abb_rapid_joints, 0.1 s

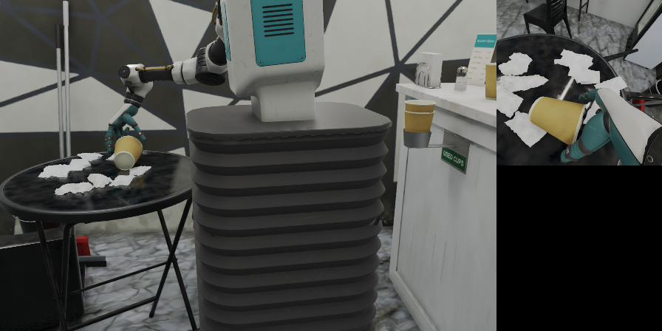R joints 15 62 61 86 -75 -15, 380 -593 762, -26 41 -88, 95 -6 -31, 96, tips 15 -12 123, 24 106 124, 6 106 125, -10 40 67, -21 39 60. Torso joints 283. Base. Camera 175 904 1119, -13 -95 -29, -99 14 -1
MoveAbsJ [15.4,62.0,61.4,85.7,-74.7,-14.9], vmax, fine, tool0;
g_MoveTo 96.0;
Set_thumb [14.9,-12.2,122.7];
Set_index [23.8,105.6,124.2];
Set_middle [6.1,106.4,125.1];
Set_ring [-10.2,40.0,66.6];
Set_little [-21.0,38.5,60.3];
Set_torso [282.9];
Set_base [0.0,0.0,0.0];

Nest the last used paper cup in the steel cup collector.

MoveAbsJ [14.8,60.7,61.0,84.9,-73.4,-15.7], vmax, fine, tool0;
g_MoveTo 72.5;
Set_thumb [15.0,6.1,124.4];
Set_index [23.7,89.3,125.4];
Set_middle [6.1,93.9,125.1];
Set_ring [-10.3,40.1,66.5];
Set_little [-20.6,38.5,60.0];
Set_base [0.0,-0.1,0.0];
